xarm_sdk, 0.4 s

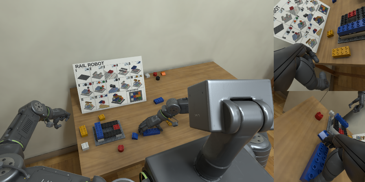R 434 -67 11, 1 3 -100, 17 98 3, 81, tips 12 -24 96, 18 101 97, 3 101 99, -11 101 96, -24 97 79. L 573 364 99, 0 0 -100, -64 77 0, 16, tips 14 -20 91, 14 -59 92, 5 -37 63, -8 -34 55, -18 -33 50. Base. Camera -58 247 789, 70 -31 -64, -37 -93 4
right.set_servo_cartesian([434.5, -66.6, 11.0, 178.3, 0.0, 170.0])
right.set_gripper_position(850)
right.move_thumb(12.3, -23.6, 95.8)
right.move_index(17.6, 101.2, 97.0)
right.move_middle(3.1, 101.0, 98.7)
right.move_ring(-10.7, 101.5, 95.5)
right.move_little(-23.5, 96.9, 78.9)
left.set_servo_cartesian([573.3, 363.8, 99.4, -180.0, -0.1, -140.2])
left.set_gripper_position(165)
left.move_thumb(14.4, -19.6, 90.6)
left.move_index(13.9, -59.2, 91.6)
left.move_middle(5.3, -36.6, 62.5)
left.move_ring(-8.4, -33.9, 55.5)
left.move_little(-18.2, -32.9, 50.3)
base.move(0.0, 0.0, 0.0)

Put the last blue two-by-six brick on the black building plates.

right.set_servo_cartesian([434.4, -66.8, 9.3, 178.3, 0.1, 170.0])
right.move_thumb(12.3, -19.2, 98.8)
right.move_index(17.6, 92.9, 101.8)
right.move_middle(3.2, 93.3, 103.7)
right.move_ring(-10.6, 93.0, 100.5)
right.move_little(-23.4, 89.3, 84.8)
left.set_servo_cartesian([573.2, 364.0, 99.3, -180.0, -0.1, -140.2])
left.move_thumb(14.4, -19.3, 91.2)
left.move_index(14.0, -58.5, 91.5)
left.move_middle(5.3, -36.5, 62.8)
left.move_ring(-8.4, -33.9, 55.9)
left.move_little(-17.9, -32.9, 50.6)
